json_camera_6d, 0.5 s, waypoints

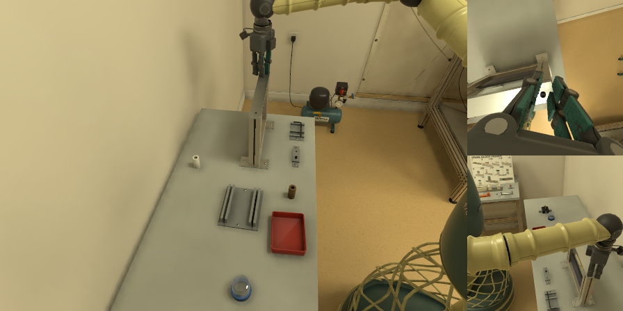R 105 -327 1088, 4 71 71, 65 -56 52, 19. Base. Camera 799, -3 -71 -71
{"arm": {"position": [0.105, -0.327, 1.088], "rotation": [-0.760, -0.438, 0.480, 0.649, -0.555, 0.520], "gripper": 0.019}, "base": [0.000, 0.000, 0.000]}

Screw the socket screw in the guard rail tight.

{"arm": {"position": [0.105, -0.327, 1.088], "rotation": [-0.757, -0.440, 0.483, 0.652, -0.553, 0.518], "gripper": 0.000}, "base": [0.001, 0.000, 0.000]}
